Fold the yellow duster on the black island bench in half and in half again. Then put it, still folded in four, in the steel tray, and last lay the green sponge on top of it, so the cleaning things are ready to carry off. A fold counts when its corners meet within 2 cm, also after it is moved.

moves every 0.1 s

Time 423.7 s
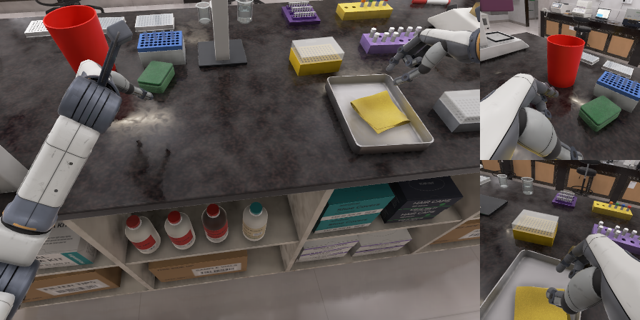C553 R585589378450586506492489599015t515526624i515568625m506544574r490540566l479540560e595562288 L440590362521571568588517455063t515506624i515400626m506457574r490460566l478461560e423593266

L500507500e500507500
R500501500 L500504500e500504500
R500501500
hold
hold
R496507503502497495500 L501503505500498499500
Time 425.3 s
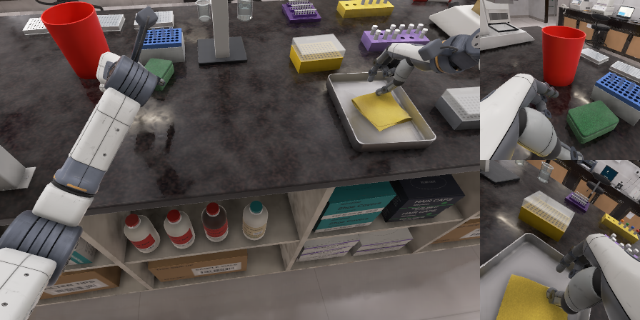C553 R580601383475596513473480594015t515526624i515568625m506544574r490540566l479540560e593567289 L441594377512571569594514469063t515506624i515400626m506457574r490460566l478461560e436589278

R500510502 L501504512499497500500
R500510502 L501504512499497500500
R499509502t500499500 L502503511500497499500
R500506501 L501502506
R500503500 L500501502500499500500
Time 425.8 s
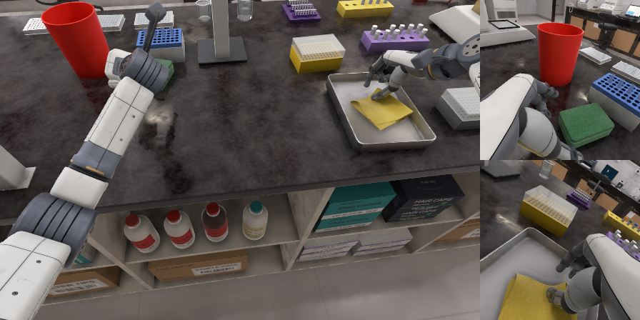C553 R580606384474596513473480594014t516527624i515568625m506544574r490540566l479540560e591568290 L442596384509571570596513474063t515506624i515400626m506457574r490460566l478461560e440586282

hold
Rt499498501
Rt499497501
L500500500
R500502500 L500501502t500497500i500503500
R500498500t498497500 L501508509499499497500t500495501i500502501
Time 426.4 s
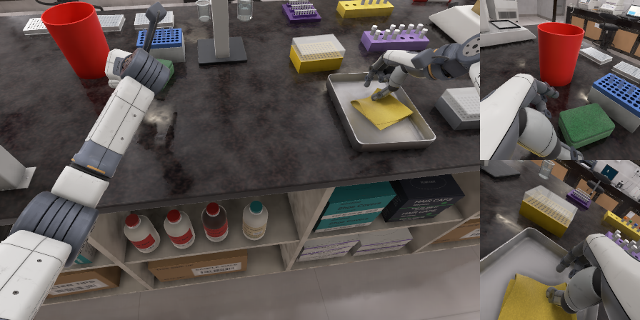C553 R580606384474596513473480594014t516527624i515568625m506544574r490540566l479540560e591568290 L442597385508571570596513475060t515505624i515403626m506457574r490460566l478461560e441586283

R500493500 L501515517499499495500t500498500i500501500
R500490500t498497500 L502518520499499496500t500496501i500502501
R500488500t500499500 L502517519499499497500t500492501i500508501m500500497r500500497l501499498
R500485500t501501500 L503516517t500491499i500508499m500500501r499500500l501500500
R499481500t501502500 L503514514t500493499i500506499m500500501r500500501
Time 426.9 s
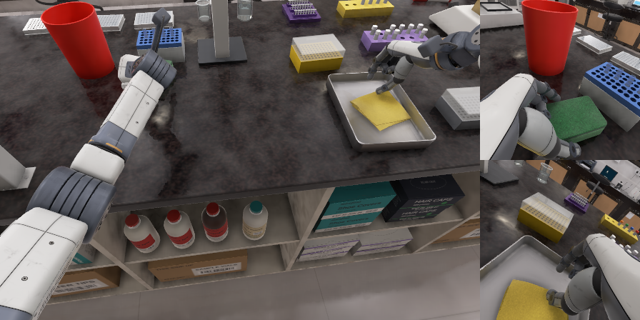C553 R580599384475596513473480594016t514524624i515568625m506544574r490540566l479540560e592566290 L443606394512572568597507476046t515495625i515411626m506457573r490460565l479461559e448579288

R497477500 L502508508t500494499i500505499l500500501
R497474500 Lt500490500i500510500
R497474499 L500500500t500496500i500510500
R498477499 Lt500496500i500503500
R499487500 Li500504500
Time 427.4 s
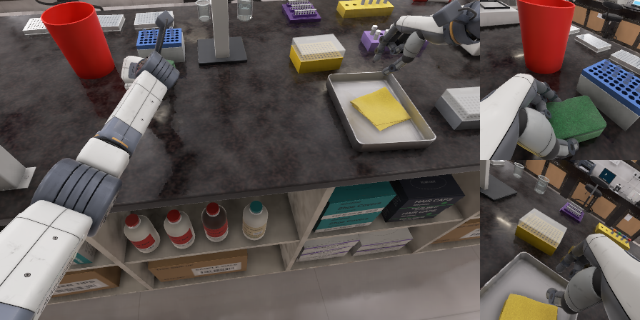C553 R579587384475596513473480594015t515526624i515568625m506544574r490540566l479540560e593561291 L443607396512572569597507476037t515490625i515418626m506457574r490460566l479461560e450577290

hold
Lt500496500
L500501500
Lt500496500i500504500
L500500500t500501500i500500499
Lt500494499i501505499m500500499r500500499
Lt500488499i501511499m500500497r500500497l500500497
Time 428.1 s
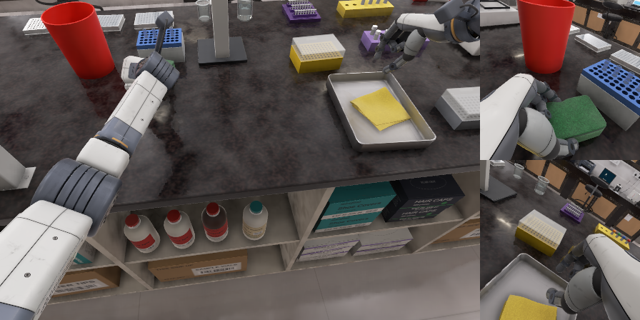C553 R578586384475596513473480594015t515526624i515568625m506544574r490540566l479540560e593560291 L443607396512572568597507476036t515489625i515418625m506456574r490460566l479461560e450577290

Lt501484498i502515498
Lt501485498i501515498m500500497r500500497l501500497
Lt501486498i501513498m500500497r500500497l501499498
Lt500491499i500508499m500500497l501499498
Lt500494500i500505500m500500497r500500497l500500498
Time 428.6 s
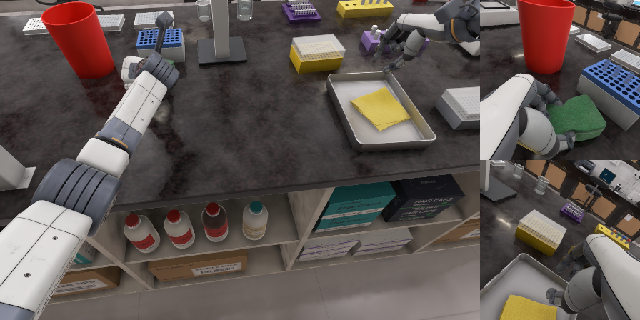C553 R578586384475596513473480594015t515526624i515568625m506544574r490540566l479540560e593560291 L443607396512572569597507476023t516480624i516427625m506456569r490460561l479460555e450577290

L500499499t500497500i500503500m500500497l500500498
R498500497499498500500 L502489496i500503500r499499498l500499499
R496500493498497499500 L504478492t500497500i500503500m501500500r499499500
R495500491498497499500 L511472486500501500500m500500502r500499502l500500502e489507495
R495501491497497499500 L520475481500503500500t500497500i500503500m500500503r500500503
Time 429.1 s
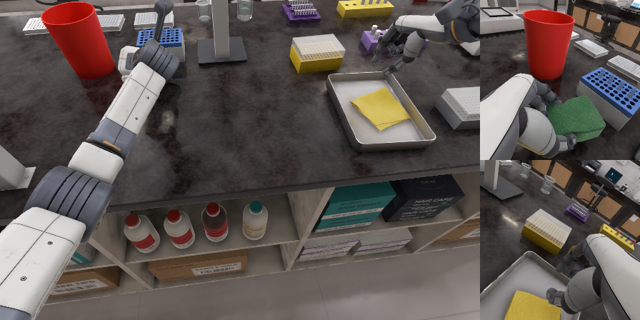C553 R577586382475596510470482594015t515526624i515568625m506544574r490540566l479540560e594561290 L445599392512572569597507476027t515483625i515424626m507456567r490459560l479459554e447579288

R495501492497496499500 L531485476500506500500m500500503l500501503
R495501491497496499500 L538494473500507500500m500500503r500500502
R495501491497497499500 L541498472500508500500t500496499r500500502
R495501491497497499500 L543499472500508500500i500504499m500500502
R495501491497496499500 L543500472500508500500l501500501
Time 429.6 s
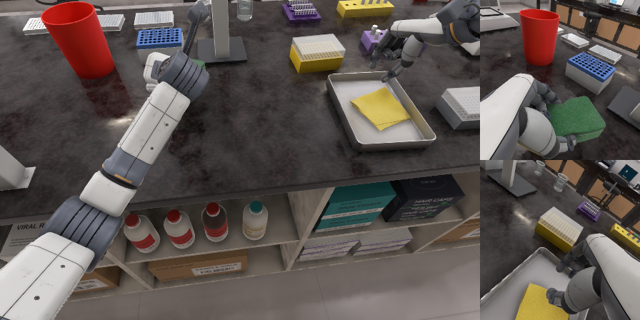C553 R574587376477597503463488592015t515526624i515568625m506544574r490540566l479540560e595560289 L468595377521572566593507463029t515484624i515423626m506456572r490459564l478460557e448589282

R495501491496496499500 L543500472500508500500t500496500r500500501e508512492
R495501491496497499500 L542500472500508500500e508510493
R495501491497497499500 L540502473499508500500
R495501491497496499500 L535508477499506499500m500500501
R495501492497496499500 L527514483500504499500e504507493
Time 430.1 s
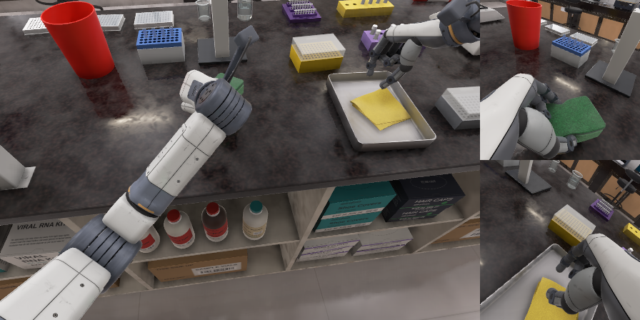C553 R572587371479598495457495590015t515526624i515568625m506544574r490540566l479540560e596560288 L489597363530572563587507451030t515485625i514423625m506457572r490459564l479460558e454594278

R495501492497497499500 L517521489e496504495
R496501492497497499500 L509524494500501500500e495505495
R495501492497497499500 L503522497
R495500493498497499500 L501517499
L500509500
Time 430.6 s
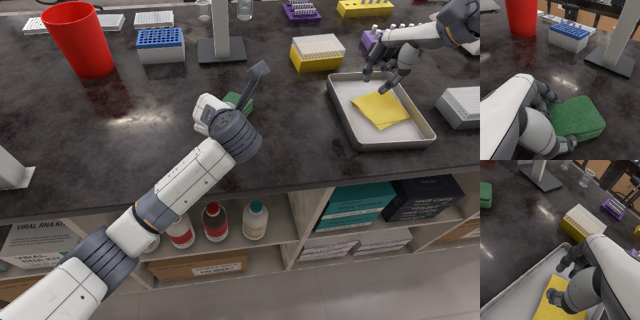C553 R570588366482598490452500588015t515526624i515568625m506544574r490540566l479540560e596560288 L493607361531572563586507450030t515485625i514423625m506456573r490459564l479460558e453597275

hold
R500501500 Li501504500
hold
R498500500500499500500t500494500i500506500
R487499500500497500500t500482500i500518500 Lt499500500i500499500r500500501l500501501
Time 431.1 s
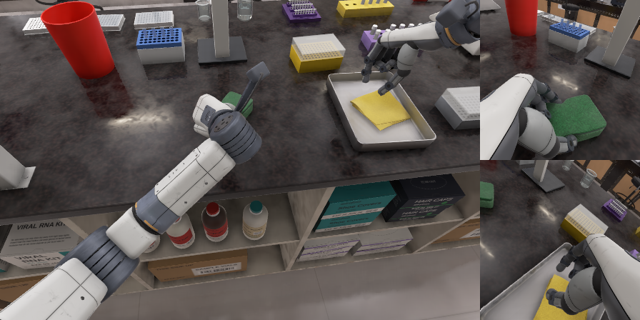C553 R569588366482598490451500587020t515523624i515571625m506544574r490540566l479540560e596560288 L493607361531572563586507450030t515485625i515422626m506456573r490459564l479460558e453598275

R475498501500494500500t500472500i500528500 Lt500509500i500491500m500500501
R466497501500492500500 Lt500514500i500486500r500500502l500500501
R463497501501491501500 Lt500513499i500488499m500500501l500500501
R460497500501490501500 Lm500500501
R459497500500490501500 Lt500503500i500498500
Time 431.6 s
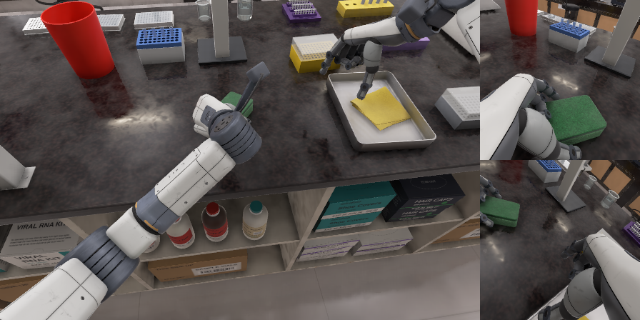C553 R549586366483598488437499578058t515497624i515597625m506544574r490540566l479540560e591561293 L493607361531572563586507450053t515500624i515407625m506457574r490459566l479461560e453598275

R460497500500490501500
R461497501501490501500 L500498499t500499500
R460496501501490501500 L497489493
R459497501501490501500 L492480487
R459497500501490501500 L488474483
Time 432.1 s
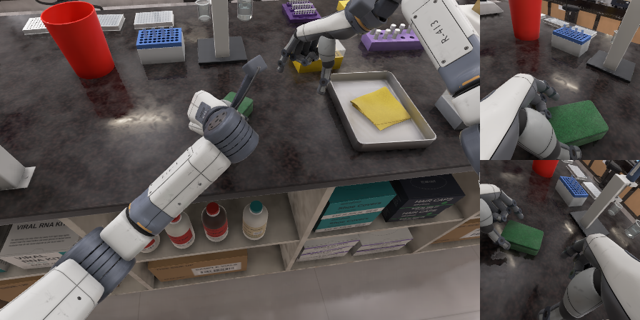C553 R530585366484598486425497566059t515497624i515597625m506544574r490540566l479540560e580561300 L491603358531572563586507450053t515500624i515407626m506457574r490459566l479461560e451598275

R460497500501490501500 L485474482
R461498500501490501500 L475478484499503501500e476498498
R462500500500491501500 L462482485498506502500e463497494
R463504500500492501500 L453485487498507502500e457498488
R465507500501493500500 L448488488498508501500e454497482
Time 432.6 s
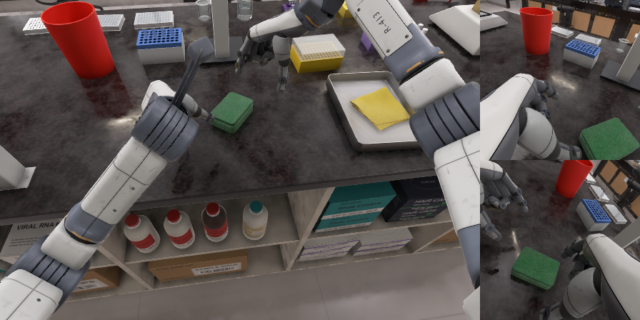C553 R507585365485598484414496551059t515497624i515597625m506544574r490540566l479540560e567560306 L473591348534574558582507443053t515500624i515407626m506457574r490459566l479461560e437597271

R470511500501496500500 L447490489498508501500e454495478
R474513500 L449490489498508502500e456492476
R478516499 L458491490498507502500e464491479
R482515499 L468493493499505501500e474491483
R490509500 L483496497
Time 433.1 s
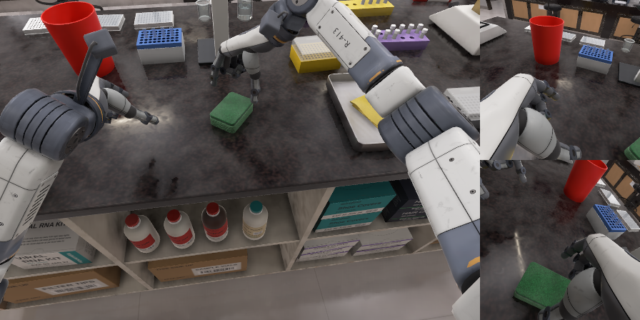C553 R495592364486598484413495549059t515497624i515597625m506544574r490540566l479540560e558562308 L450586342539576551574507433053t515500624i515407626m506457574r490459566l479461560e416593259

R497503500
L500500500
hold
R500502500 L500500500
R501510501500498500500
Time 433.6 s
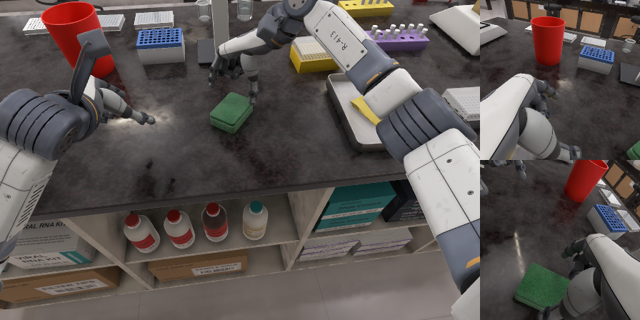C553 R495593364486598484413495549059t515497624i515597625m506544574r490540566l479540560e558563308 L450586342539576551574507433053t515500624i515407626m506457574r490459566l479461560e415593259

R501519502500497500500
R499522501
R498521499t500506500i500494500
R498519497t500512500i500488500
R498517497t500511500i500488500
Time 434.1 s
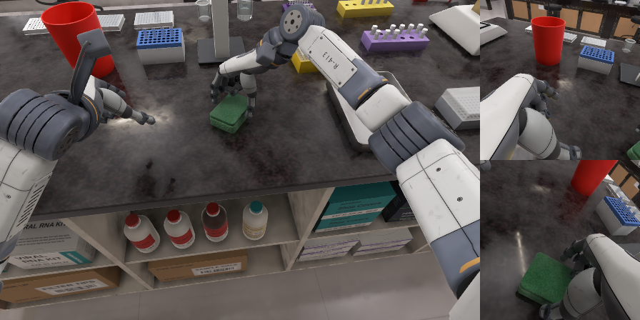C553 R494604364486598484412495547046t515505625i515588625m506544574r490540566l479540560e557567307 L450586342539576551574507433053t515500624i515407626m506457574r490459566l479461560e415593259

R498510498t500511500i500489500
R499503500t500501500i500499500
Rt501507500i501493500m500500499r500500499l500500499
Rt501512499i501488499m500500497r500500497l500500497
Rt501515499i501485499l501500497
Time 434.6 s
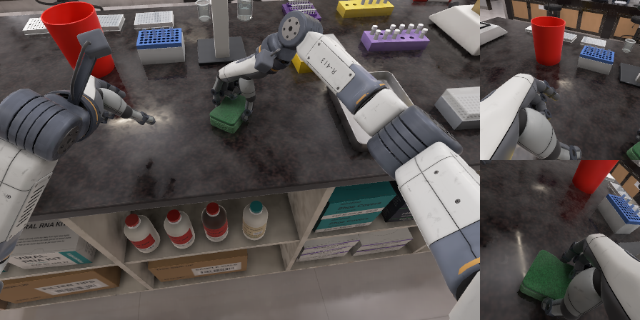C553 R494606364486598484412495547036t515511624i515580625m506544573r490540565l478540558e557569306 L450586342539576551574507433053t515500624i515407626m506457574r490459566l479461560e415593259

Rt501516498i501486498m500500497r500500497
Rt501515498i501486498m500500497r500500497l501501498
Rm500500497l500500498
Rt500508499i500492499m500500497r500500497l500500498
Rt500505500i500495500m500500497r500500497l500500498
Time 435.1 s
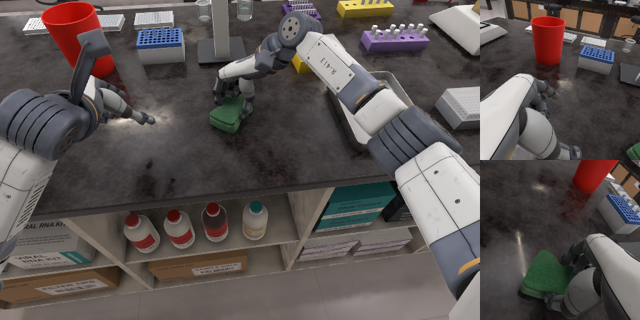C553 R494606364486598484412495547023t515520624i515572625m506544568r490540560l479540555e557569306 L450586342539576551574507433053t515500624i515407626m506457574r490459566l479461560e415593259

Rt500504500i500496500m500500497l500501498
Rt500504500i500496500m500500499r499501499
Rt500504500i500496500m500500501r499501501l500500501
Rt500504500m500500503r500501502l500499502
Ri500496499m500500503r500500503l500499503
R500501500t500504499m500500503r500500503
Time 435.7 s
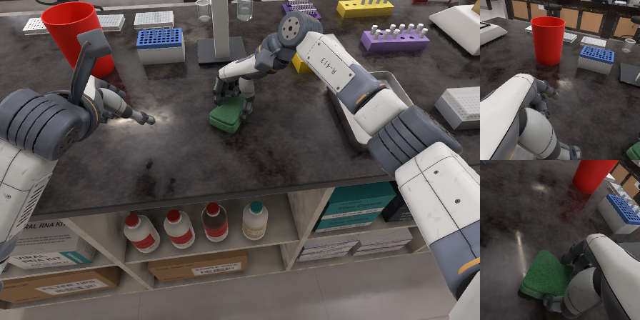C553 R494606364486598484412495547028t515516625i514575626m506544568r490541561l478540555e557569306 L450586342539576551574507433053t515500624i515407626m506457574r490459566l479461560e415593259

Ri501496499m500500503l501500502
Rt500504500r500500502
R502493500m500500502l501500501
R504480501i500496500l500500501
R511469501500501500500r500500501
